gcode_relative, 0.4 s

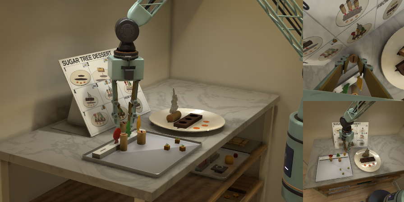R 786 136 43, 1 0 -100, -94 -35 0, 34. Base. Camera 583 1933 608, 6 -96 -26, -100 -7 4

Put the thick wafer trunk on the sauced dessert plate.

G91 G1 X-0.8 Y-0.2 Z12.0 A0.0 B0.0 C0.0 S31.5
